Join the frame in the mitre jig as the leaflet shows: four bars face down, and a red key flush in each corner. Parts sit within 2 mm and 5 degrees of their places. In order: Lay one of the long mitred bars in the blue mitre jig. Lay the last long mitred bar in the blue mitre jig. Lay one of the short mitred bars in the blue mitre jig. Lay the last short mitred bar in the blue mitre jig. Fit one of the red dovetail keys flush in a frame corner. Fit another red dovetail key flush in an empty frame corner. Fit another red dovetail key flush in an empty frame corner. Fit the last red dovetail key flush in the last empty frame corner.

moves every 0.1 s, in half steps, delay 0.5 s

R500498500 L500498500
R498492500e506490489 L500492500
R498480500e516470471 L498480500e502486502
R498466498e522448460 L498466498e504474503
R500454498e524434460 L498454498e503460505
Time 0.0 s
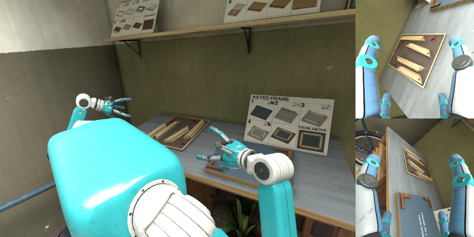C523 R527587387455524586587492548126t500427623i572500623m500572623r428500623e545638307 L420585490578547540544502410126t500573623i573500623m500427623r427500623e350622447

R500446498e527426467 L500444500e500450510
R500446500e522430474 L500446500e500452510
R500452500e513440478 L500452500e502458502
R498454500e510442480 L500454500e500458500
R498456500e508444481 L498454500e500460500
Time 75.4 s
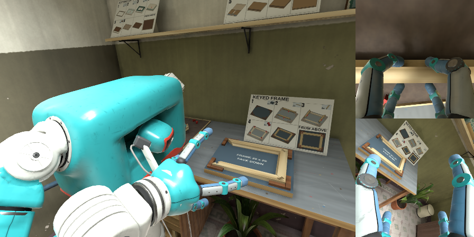C523 R510558324564524573576492435126t500427623i572500623m500572623r428500623e426593261 L487643541502600500489500599052t500531622i531500622m500466623r466500624e441596486

L561402451500494502500e515438564
L566412444498494502500e527430569
L574422436498492500500e546444566
L578440426498490500500e563464560
L582456419498490500500e578472557
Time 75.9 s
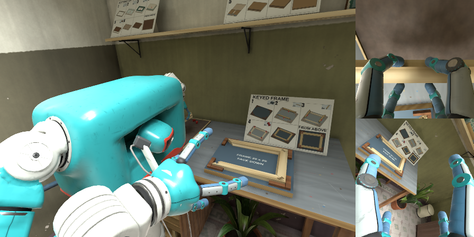C523 R510558324565524573576492435126t500427623i572500623m500572623r428500623e426593261 L497617534502600501487499599052t500531622i531500622m500466623r466500624e441588495

L579478412500492500500e575454554
L576500407500492500500e585466546
L570522406498492500500e594494531
L568540408498494500500e598512522
L561556410
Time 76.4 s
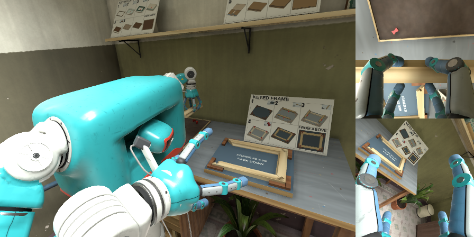C523 R510558324565524573576492435126t500427623i572500623m500572623r428500623e426593261 L516596518501600501480499598051t500531622i531500622m500466623r466500624e451573512

L552568415
L545578421
L537586428
L528586440
L522580453
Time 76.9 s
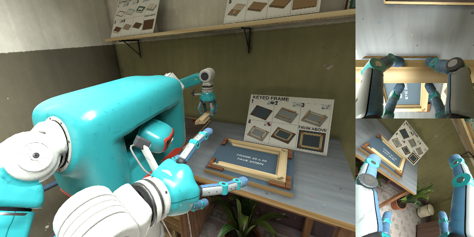C523 R510558324565524573576492435126t500427623i572500623m500572623r428500623e426593261 L536599494500600501474499597051t500531622i531500622m500466623r466500624e475568523

L515568466t500490497i486500495m500515494r514500495
L509552477t500494499i492500498m500507499r507500499
L496482507500500500500t500506506i509500508m500490509r491500509
Lt500507506
Lt500505503i505500504m500494504r495500504
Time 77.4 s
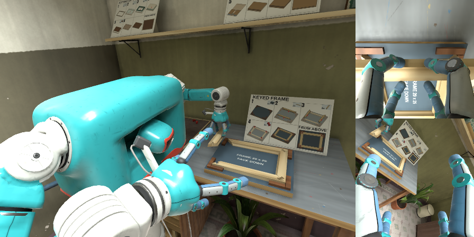C523 R510558324565524573576492435126t500427623i572500623m500572623r428500623e426593261 L548621474499600500473500596030t500522620i521500619m500479619r479500619e495576521

Lt500493497i490500495m500510495r511500495
Lt500485493i479500489m500520489r521500488
L502502498502500502500t500488495i484500491m500516491r516500491
L509512496506496509500t500504501i502500500m500498500r498500500
L517524495513494517500t500522505i523500506m500478506r477500506
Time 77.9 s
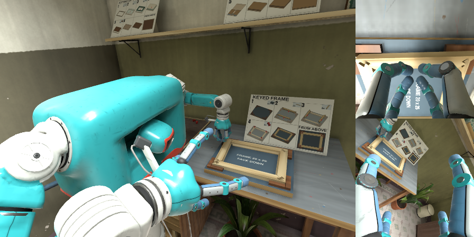C523 R510558324564524573576492435126t500427623i572500623m500572623r428500623e426593261 L549627471499600500474500596020t500519622i515500621m500485621r485500621e498579520

L520536494514494519500t500527505i534500506m500468506r466500506
L515542495513494517500t500524503i530500505m500471505r470500505
L504536499508496510500
L497528504
L495522503
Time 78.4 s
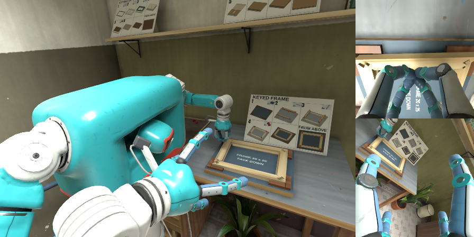C523 R509558324565524573576492435126t500427623i572500623m500572623r428500623e426593261 L550629470496600502472497596004t500510618i506500617m500492617r494500617e501580519

L495516503
R500498500 L498506502
L498500500
hold
hold
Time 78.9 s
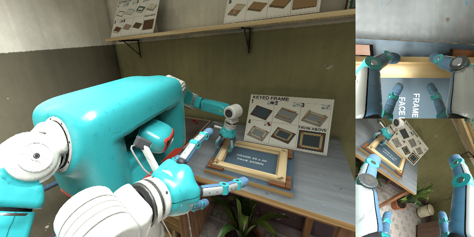C523 R510558324564524573576492435126t500427623i572500623m500572623r428500623e426593261 L552639470484598511470485594066t500540623i539500623m500461623r461500623e511583515

Lt500494500i494500500m500506500r506500500
Lt500488500i488500500m500512500r512500500
Lt500488500i488500500m500512500r512500500
Lt500488500i488500500m500513500r502500500
Lt500497499i498500499m500502499r503500499
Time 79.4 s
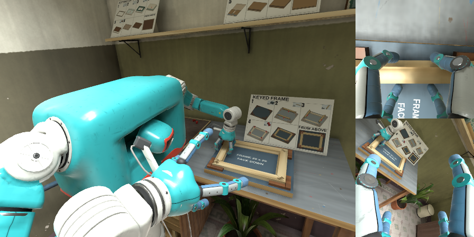C523 R510558324564524573576492435126t500427623i572500623m500572623r428500623e426593261 L552642470484598511470485594067t500540623i540500623m500460623r460500623e510584515

Lt500494497i490500496m500510496r513500496
Lt500488494i482500492m500519491r523500491
Lt500485494i477500491m500524490r525500490
Lm500522491
Li479500492r522500491
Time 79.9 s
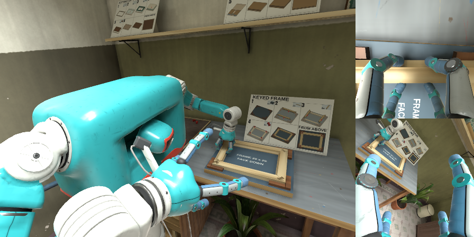C523 R510558324564524573576492435126t500427623i572500623m500572623r428500623e426593261 L552642470484598510470485594047t500530624i531500624m500469624r468500624e510584515

hold
hold
hold
hold
L500496500498502500500
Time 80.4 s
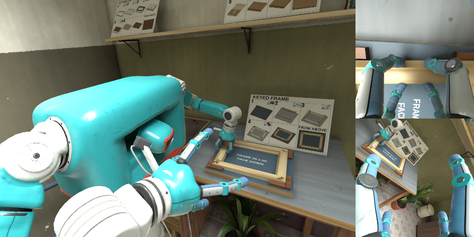C523 R510558324564524573576492435126t500427623i572500623m500572623r428500623e426593261 L552642470484598510470485594044t500528622i529500622m500471622r471500623e510584515

L498492500496502497500
L496488499495502493500
L494484499491504486500
L492482498488504481500
L490484500486504481500
L492488500487504483500
L496492499
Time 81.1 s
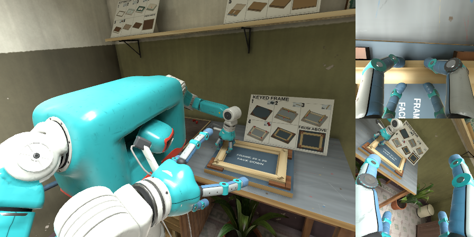C523 R510558324564524573576492435126t500427623i572500623m500572623r428500623e426593261 L552641470485598509471487595044t500528622i529500622m500471622r471500622e509584515

L500494500499502496500
L500496500
hold
L498498500
L500504500500498500500
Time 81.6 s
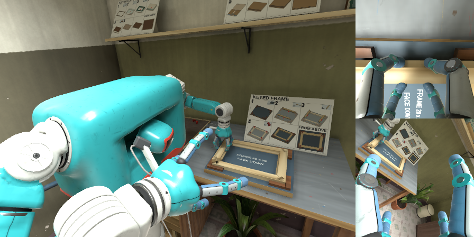C523 R510558324564524573576492435126t500427623i572500623m500572623r428500623e426593261 L550638469500600499473501596044t500528622i529500622m500471622r471500622e498582519

L500508500
L502504498
L505500497
L504502499
L502506500
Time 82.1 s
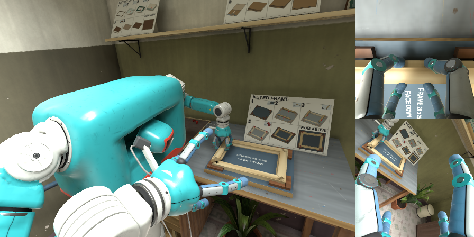C523 R510558324564524573576492435126t500427623i572500623m500572623r428500623e426593261 L550638469502600499473502596044t500528622i529500622m500471622r471500622e497582519

L498510500i479501491m499520492r522501491
L498512500
L498510500
L498508500
hold
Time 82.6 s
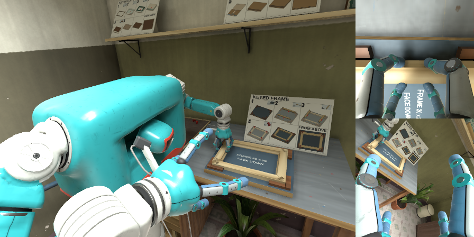C523 R510558324564524573576492435126t500427623i572500623m500572623r428500623e426593261 L551641469502600499473502596044t500528622i529500622m500471622r471500622e497583518

hold
hold
L500500502i479501491m499520492r522501491
L502498502t500485494i479501491m499520492r522501491
Li479501491m499520492r522501491
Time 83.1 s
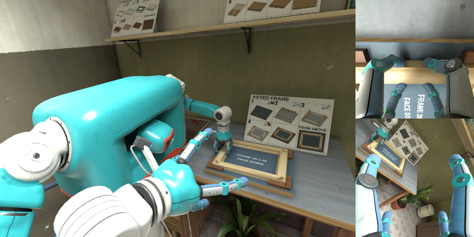C523 R510558324564524573576492435126t500427623i572500623m500572623r428500623e426593261 L551644469502600499473502596043t500528622i529500622m500472622r471500622e497584517

Li479501491m499520492r522501491
Li479501491m499520492r522501491
Li479501491m499520492r522501491
Lt500489496i484501494m499515495r517501494
Lt500496499i494500499m500505499r506500499
Lt500501500i501500500m500499500r499500500
Lt500502500i502500500m500498500r498500500
Lt500503500i503500500m500497500r497500500
Lt500504500i504500500m500496500r496500500
Lt500507500i507500500m500492501r492500500
Lt500507500m500490501r491500500
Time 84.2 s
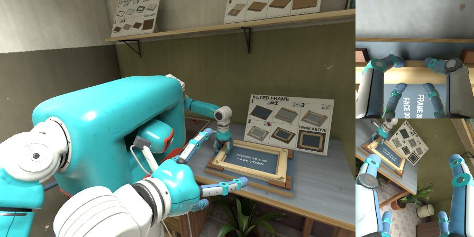C523 R510558324564524573576492435126t500427623i572500623m500572623r428500623e426593261 L551644469502600499473502596045t500529623i530500623m500471622r470500623e497584517

Lt500504500i504500500m500490501r492500500
Lm500491501r497500500
Lm500496500r501500500
Lm500501500
L498496500m500503500
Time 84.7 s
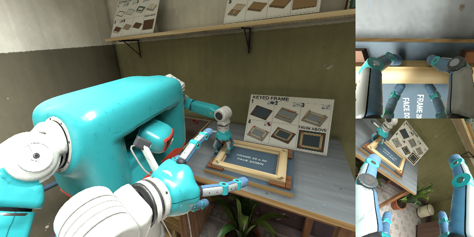C523 R510558324564524573576492435126t500427623i572500623m500572623r428500623e426593261 L551644469502600499473502596056t500536623i536500623m500467622r464500623e497584517

L498494500
L500492502
L500484502
L500470500
L500442500
L500416500e515464515
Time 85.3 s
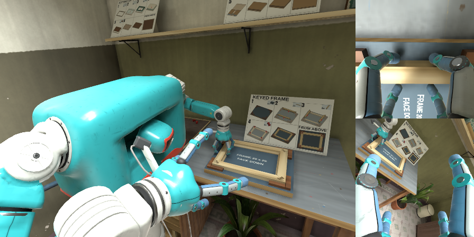C523 R510558324564524573576492435126t500427623i572500623m500572623r428500623e426593261 L551644469502600499473502596065t500538623i539500623m500460623r461500623e497584517

L498404502e517458516
L498410502
L498442500
L500478500
hold
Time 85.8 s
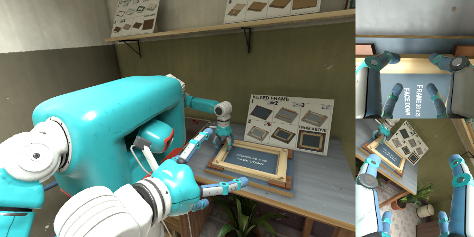C523 R510558324564524573576492435126t500427623i572500623m500572623r428500623e426593261 L551635469502600499473502596064t500538623i539500623m500461623r461500623e498582519

hold
hold
hold
R500502500e495496493 L500502500e499516496
R500514500e486492481 L500514500e496546489
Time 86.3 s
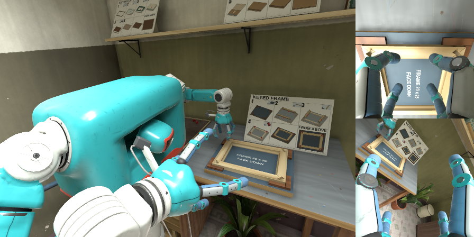C523 R510558324564524573576492435126t500427623i572500623m500572623r428500623e426593261 L551620469502600499473502596064t500538623i539500623m500461623r461500623e501575521

R498528500e480496476 L500528500e493570484
R498534502e482502478 L500532500e495574483
R498526502e488500481 L500524500e497562485
Re491490486 L500510500e497540487
Le500518492
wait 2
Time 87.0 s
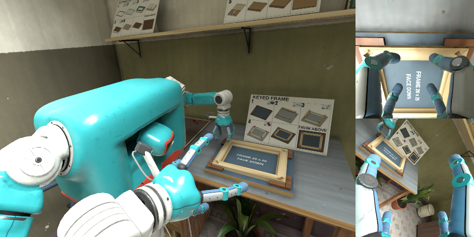C523 R510562324565524573576492435126t500427623i572500623m500572623r428500623e423592258 L551624469502600499473502596064t500538623i539500623m500461623r461500623e500583519

R500498500
L499496504t500496500i496500500m500504500r504500500
L503490517500496498500t500488500i488500500m500512500r511500500e493478513
L507484534503494495500m500512500r511500500e485456523
L513478558507490485500t500493500i489500500m500511500r511500500e465436532
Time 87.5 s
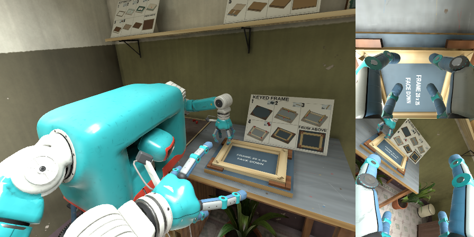C523 R510565324565524573576492435126t500427623i572500623m500572623r428500623e421591255 L551627469502600499473502596064t500538623i539500623m500461623r461500623e499593517

L517476577513486476500t500496499i494500498m500507498r506500499e446450524
L517474597521480468500t500498500i498500500m500503500r502500500e427484508
L516476611528474463500t500497499i496500499m500505498r504500499e417506495
L512480623533470460500t500492497i488500496m500512496r512500496e413512488
L507484624535468460500t500499500i498500500m500502500r502500500e418536473
L499490624531466466500t500494498i492500497m500508497r508500497e428550463
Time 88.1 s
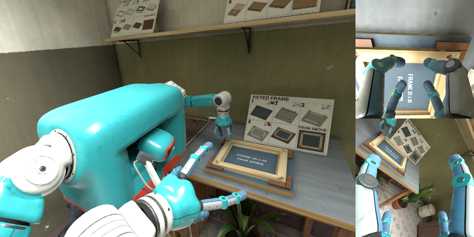C523 R510565324565524573576492435126t500427623i572500623m500572623r428500623e421592255 L553625476507600502469501595042t500527623i528500623m500472623r471500623e495585521

L491494625524464472500t500504503i506500503m500494503r495500503e440542463
L483498625514464482500t500503502m500494502r495500502
L476498626502466492500e480528476
L469500624490466500500e499522485
L461506621478466506500e507498504
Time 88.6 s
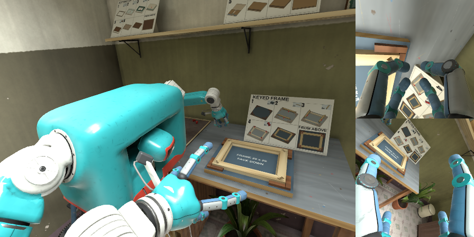C523 R510565324564524573576492435126t500427623i572500623m500572623r428500623e421592255 L557619507535588531446492584026t500521621i519500620m500482620r481500620e475586519

L453512619467466514500
L448520616460468518500
L446528605458472518500
L446534593458476516500
L447538581462478515500
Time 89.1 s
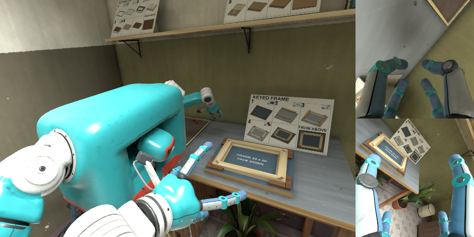C523 R510565324565524573576492435126t500427623i572500623m500572623r428500623e421592255 L552619541532581550421494561035t500524623i524500623m500476623r476500623e466594512

L446544575467480514500
L450546563473484511500
L459542549480488506500
L468534536489492504500
L474528527495494503500
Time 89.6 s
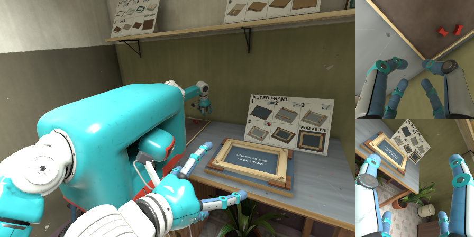C523 R510565324565524573576492435126t500427623i572500623m500572623r428500623e421592255 L538626569510597523408500539036t500524623i524500623m500475623r475500623e474587519

L482520517
L492508509
L498500502
hold
hold
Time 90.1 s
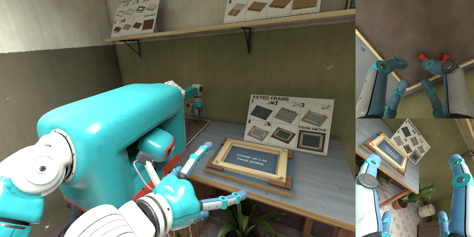C523 R510565324565524573576492435126t500427623i572500623m500572623r428500623e421592255 L527637584501600501404501527036t500525623i524500623m500475623r475500623e488581523

hold
L499518506502488500500
L498536510504480499500
L501534506502486498500
L500524502
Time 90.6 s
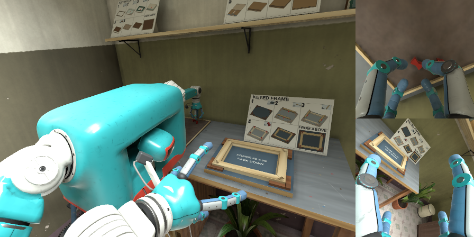C523 R510565324565524573576492435126t500427623i572500623m500572623r428500623e421592255 L524640586500600500403500525036t500525623i524500623m500475623r475500623e491580523

L500518502
L500516502
L502512500
L500506500
L500502500
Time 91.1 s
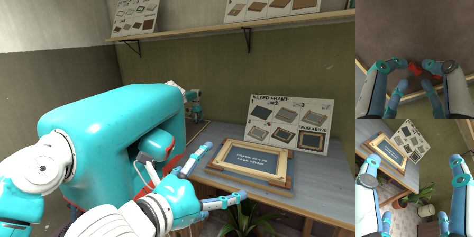C523 R510565324565524573576492435126t500427623i572500623m500572623r428500623e421592255 L524647587501600501401500516036t500525623i524500623m500475623r475500623e493582522

hold
hold
hold
L500500500i501500500
L500502500
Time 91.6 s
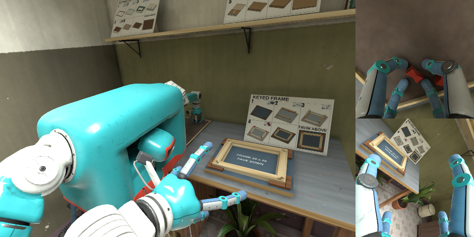C523 R510565324565524573576492435126t500427623i572500623m500572623r428500623e421592255 L524651587501600502401500516036t500525623i524500623m500475623r475500623e497583521

hold
L500502502
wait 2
L500496500t500496500i497500501m500503501r503500501
L502490500t500495500i496500501m500504501r504500501
Lt500495500i495500500m500505500r505500500
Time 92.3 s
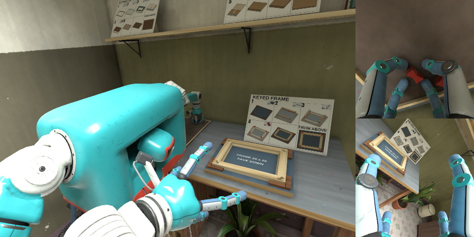C523 R509565324565524573576492435126t500427623i572500623m500572623r428500623e421592255 L524651587501600502401500516036t500525623i524500623m500475623r475500623e497583521

Lt500495500i494500500m500506500r506500500
Lt500495500i494500500m500506500r506500500
Lt500495500i494500500m500506500r506500500
Lt500495500i494500500m500506500r506500500
L500494500t500495500i499500499m500506499r501500499
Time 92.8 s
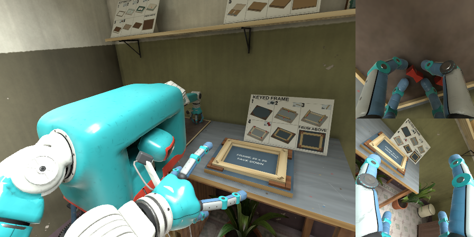C523 R510565324565524573576492435126t500427623i572500623m500572623r428500623e421592255 L525651588501600501401500516031t500522623i523500624m500477624r477500624e497583521

L500480500t500495500m500506500
L500462498t500495500m500506500
L509448494502502500500t500498500m500506500
L522442484506504499500t500500499m500507499
L538444473515508495500t500496498i494500498m500506497r506500498
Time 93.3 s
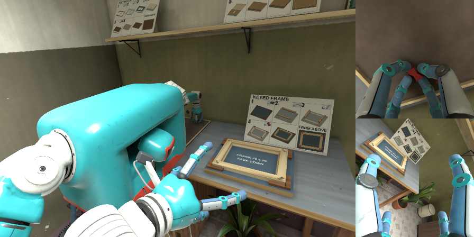C523 R510565324565524573576492435126t500427623i572500623m500572623r428500623e421592255 L525650588501600502401500516016t500514623i517500624m500485624r483500624e497583522

L548448463524514493500t500491495i488500494m500511493r512500494e441518490
L559446451531518490500t500486493i483500491m500516489r518500491
L567442440537522487500t500487493i483500491m500516489
L574444427544528484500
L574448417548532483500
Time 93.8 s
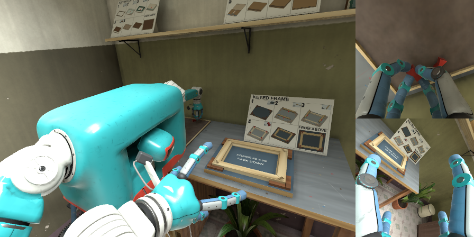C523 R510565324565524573576492435126t500427623i572500623m500572623r428500623e421592255 L527641586501600504402500518006t500511624i518500624m500491625r482500624e490581523

L572456408546536485500
L569466402539540488500
L565476393526542495500
L555486389514542503500
L545496387503542513500
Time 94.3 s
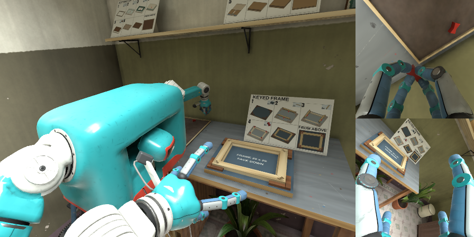C523 R510565324565524573576492435126t500427623i572500623m500572623r428500623e421591255 L543626573513593533406500535003t500509623i516500623m500492623r484500623e475585519

L536506385496540522500e540486516
L526514383492536531500e553480521
L516522383489534536500i484501492r517501491e568482516
L507530385490530539500i484501492r517501491e573488511
L500536390492526539500i484501492r517501491e581494504
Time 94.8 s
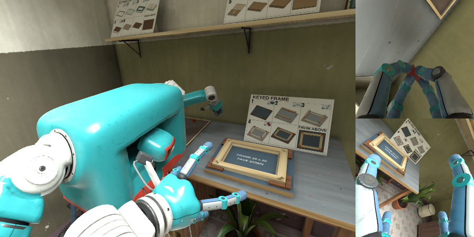C523 R510565324565524573576492435126t500427623i572500623m500572623r428500623e421591255 L561619547535579551424492565003t500509623i516500623m500492623r484500623e472589517

L496540401497520536500i484501492r517501491
L494538419498514528500i484501492r517501491
L492532441501510516500i484501492r517501491
L492526460500508508500i484502492r517501491
L496514479i484502492r517502491
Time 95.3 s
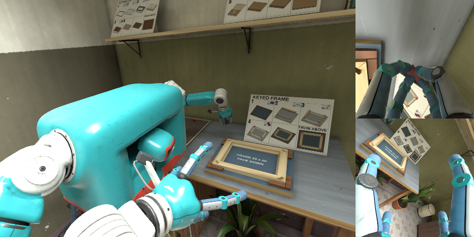C523 R510565324565524573576492435126t500427623i572500623m500572623r428500623e421591255 L567625515526590534454480586003t500509623i516500623m500492623r484500623e487585521

Li484502492r517502491
Li484502492r517502491
Li484502492r517502491
L498498500i484502492r517502491
L498506498500504502500i484502492r517502491
